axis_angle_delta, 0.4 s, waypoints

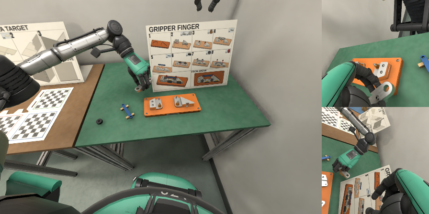R 568 -39 352, 0 0 -100, 26 97 0, 7, tips 16 31 125, 15 63 125, 6 43 74, -10 41 66, -21 39 59. L 500 178 84, 2 -4 -100, 51 86 -2, 20, tips 17 -30 124, 24 -66 125, 7 -65 124, -10 -43 56, -22 -42 51. Base. Camera 140 14 423, 59 12 -80, 17 -99 -2

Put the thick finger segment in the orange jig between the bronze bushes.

right position: 0.0 0.0 0.0; gripper: 0.7; thumb: 0.0 0.0 0.0; index: 0.0 0.0 0.0; middle: 0.0 0.0 0.0; ring: 0.0 0.0 -0.1; little: 0.0 0.0 0.0
left position: -2.8 -6.7 -0.3; rotation: 0.03 0.01 -1.00 26.0; gripper: 0.5; thumb: 0.2 -2.4 -0.9; index: -0.2 1.2 -0.4; middle: -0.1 1.2 -0.5; ring: 0.0 0.0 0.0; little: 0.1 0.0 0.0
